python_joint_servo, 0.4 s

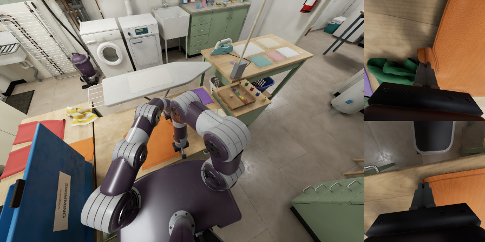R joints -21 19 68 93 -9 0 23, 293 -100 830, 0 0 -100, -12 99 0, 4. L joints -31 81 -7 59 1 39 37, 547 -105 847, 10 -8 -99, -12 99 -9, 4. Torso joints 774. Base. Camera 11 -21 1638, 53 -16 -83, -29 -96 0
right.servo_j([-0.370, 0.324, 1.181, 1.628, -0.150, 0.008, 0.396])
right.gripper.move(0.004)
left.servo_j([-0.537, 1.418, -0.119, 1.033, 0.025, 0.683, 0.641])
left.gripper.move(0.004)
torso.move(0.774)
base.move(0.000, 0.000, 0.000)

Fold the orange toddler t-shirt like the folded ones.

right.servo_j([-0.400, 0.200, 1.337, 1.509, -0.239, 0.108, 0.513])
right.gripper.move(0.002)
left.servo_j([-0.521, 1.390, -0.114, 1.062, 0.057, 0.684, 0.602])
left.gripper.move(0.003)
